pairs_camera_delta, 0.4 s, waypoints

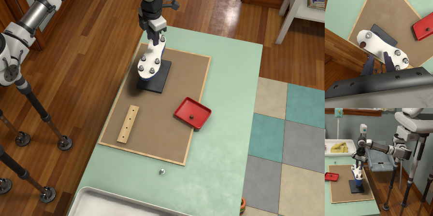R -35 -257 1128, 0 52 86, 56 71 -43, 28. Camera 1051, 0 -51 -86

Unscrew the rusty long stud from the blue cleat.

position x=+3 y=-46 z=+31 rotation rx=+0.3 ry=-5.5 rz=-8.7
